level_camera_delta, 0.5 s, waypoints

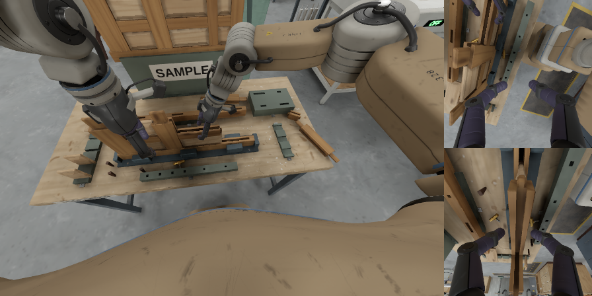R -81 453 325, -40 91 -5, 13 0 -99, 45, tips 0 -31 146, 0 30 146. L -172 296 173, 0 100 1, 50 0 -87, 37, tips 0 27 146, 0 -27 147. Base. Camera 607, 0 88 48, 100 0 0

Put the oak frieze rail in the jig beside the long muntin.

R517465501500500500501t500500500i500500500 L500500500500500500501t500500500i500499500 B500500500
